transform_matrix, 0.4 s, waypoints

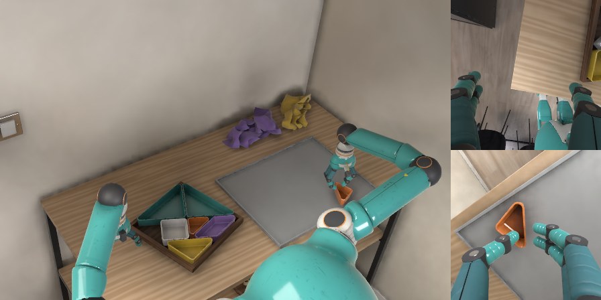R 292 -572 80, -5 -6 -100, 60 80 -8, 20, tips 0 -19 145, 12 18 146, -12 18 146. L 468 275 210, 0 0 -100, 0 -100 0, 126, tips 0 75 145, 12 -74 147, -12 -74 147. Base. Camera -380 828 1469, 50 -57 -65, -71 -70 7
right matrix: -0.802 0.596 -0.047 0.292 0.598 0.800 -0.060 -0.572 0.002 -0.076 -0.997 0.080; gripper: 0.020; thumb: 0.000 -0.019 0.145; index: 0.012 0.018 0.146; middle: -0.012 0.018 0.146
left matrix: 1.000 0.001 0.000 0.468 0.001 -1.000 0.000 0.275 0.000 0.000 -1.000 0.210; gripper: 0.126; thumb: 0.000 0.075 0.145; index: 0.012 -0.074 0.147; middle: -0.012 -0.074 0.147
base: 0.000 0.000 0.000

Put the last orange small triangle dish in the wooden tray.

right matrix: -0.807 0.589 -0.044 0.288 0.591 0.804 -0.061 -0.577 0.000 -0.075 -0.997 0.042; thumb: 0.000 -0.018 0.145; index: 0.012 0.019 0.146; middle: -0.012 0.017 0.146
